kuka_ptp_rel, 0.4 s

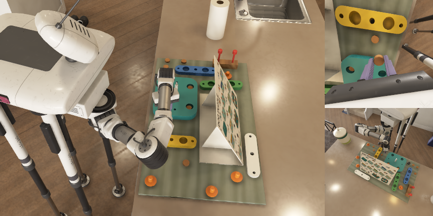R joints 37 109 -67 139 -61 90 -20, 461 177 111, 0 0 -100, -81 -58 0, 29. Torso joints 630. Base. Camera 742 -720 1226, -20 62 -76, 95 32 1

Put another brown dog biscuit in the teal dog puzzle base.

PTP_REL {A1 -18.98, A2 1.24, A3 -4.09, A4 -5.28, A5 -2.58, A6 -0.87, A7 15.21}
GRIP(25.9)
SET_torso({t1 -1.2})
